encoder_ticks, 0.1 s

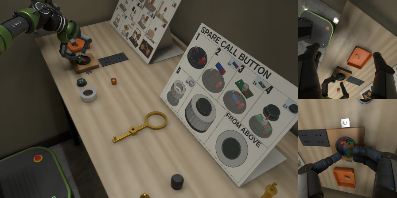R joints -45 1 81 -48 -53 -112, 465 39 50, 21 -2 -98, -98 5 -21, 24, tips 0 -21 130, 12 20 131, -12 20 131. L joints 1 -17 113 -15 -59 -157, 416 250 117, 0 0 -100, 94 35 0, 126, tips 0 75 145, 12 -74 147, -12 -74 147. Torso joints 790. Base. Camera 202 -907 683, 39 62 -68, 84 -54 0
1537,2059,2972,1507,1448,768,24,0,-21,130,12,20,131,-12,20,131,2057,1852,3336,1882,1379,263,126,0,75,145,12,-74,147,-12,-74,147,790,0,0,2048

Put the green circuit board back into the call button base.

1513,2042,2972,1432,1459,842,24,0,-21,130,12,20,131,-12,20,131,2057,1852,3336,1882,1379,263,126,0,74,145,12,-74,147,-12,-74,147,790,0,0,2048
